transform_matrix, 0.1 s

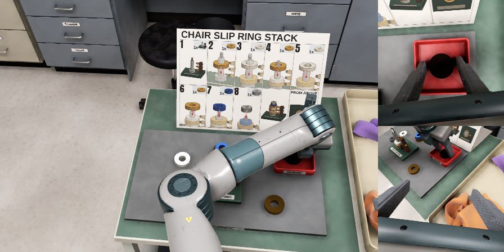R 637 27 191, 34 66 -67, 75 -62 -23, 128. L 792 258 35, 33 10 -94, 29 -96 0, 62. Camera 72 284 1013, 58 23 -78, 31 -95 -5
right matrix: 0.567 0.748 0.344 0.637 0.419 -0.622 0.661 0.027 0.709 -0.231 -0.666 0.191; gripper: 0.128
left matrix: 0.896 0.293 0.333 0.792 0.274 -0.956 0.102 0.258 0.348 0.000 -0.937 0.035; gripper: 0.062

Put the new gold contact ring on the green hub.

right matrix: 0.567 0.748 0.345 0.637 0.419 -0.622 0.662 0.027 0.710 -0.230 -0.666 0.191
left matrix: 0.894 0.301 0.331 0.776 0.282 -0.954 0.105 0.261 0.347 0.000 -0.938 0.062; gripper: 0.066
